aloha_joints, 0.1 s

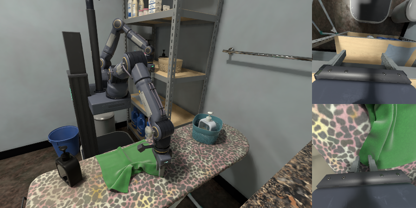R joints 96 49 9 66 -9 45 -73, 51 -739 655, 0 0 -100, 23 97 0, 24. L joints -44 38 -3 99 -16 58 51, 374 -48 892, 0 0 -100, 0 100 0, 110. Torso joints 430. Camera -237 -1126 1197, 50 77 -41, 85 -53 4
[-0.761, 0.656, -0.046, 1.732, -0.275, 1.009, 0.898, 1.00, 1.670, 0.863, 0.152, 1.151, -0.151, 0.785, -1.272, 0.22, 0.430]

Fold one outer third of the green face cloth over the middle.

[-0.762, 0.656, -0.046, 1.730, -0.275, 1.010, 0.898, 1.00, 1.668, 0.870, 0.151, 1.148, -0.152, 0.783, -1.271, 0.17, 0.430]
